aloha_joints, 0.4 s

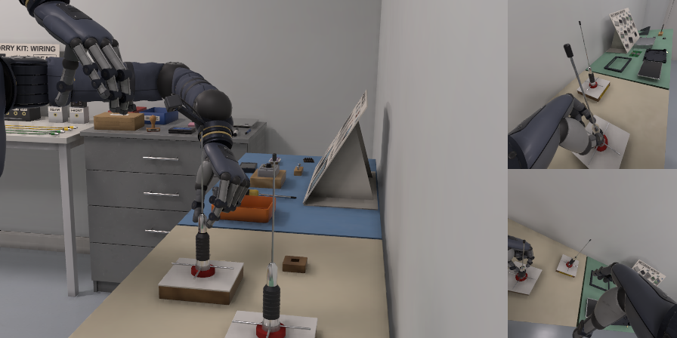R joints 112 28 -77 105 -101 98 -106, 509 -61 348, 0 0 -100, 100 0 0, 96, tips 15 -12 123, 21 106 124, 4 106 125, -13 107 122, -28 104 102. L joints 88 54 -93 101 94 -43 31, 565 141 129, -17 -40 -90, -93 38 1, 10, tips 15 -29 124, 15 -64 125, 7 -43 68, -10 -40 61, -22 -40 56. Torso joints 681. Camera 1082 -709 450, -43 87 -23, 89 45 1
[1.537, 0.945, -1.620, 1.756, 1.635, -0.746, 0.534, 0.10, 0.015, -0.029, 0.124, 0.015, -0.064, 0.125, 0.007, -0.043, 0.068, -0.010, -0.040, 0.061, -0.022, -0.040, 0.056, 1.958, 0.497, -1.352, 1.824, -1.768, 1.716, -1.852, 1.00, 0.015, -0.012, 0.123, 0.021, 0.106, 0.124, 0.004, 0.106, 0.125, -0.013, 0.107, 0.122, -0.028, 0.104, 0.102, 0.681]

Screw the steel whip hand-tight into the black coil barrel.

[1.606, 0.952, -1.714, 2.002, 0.977, -0.891, 1.561, 0.10, 0.015, -0.028, 0.124, 0.015, -0.064, 0.125, 0.006, -0.042, 0.072, -0.010, -0.040, 0.064, -0.022, -0.040, 0.059, 1.958, 0.497, -1.352, 1.823, -1.768, 1.716, -1.854, 1.00, 0.015, -0.012, 0.123, 0.021, 0.106, 0.124, 0.004, 0.106, 0.125, -0.013, 0.107, 0.122, -0.028, 0.104, 0.102, 0.681]
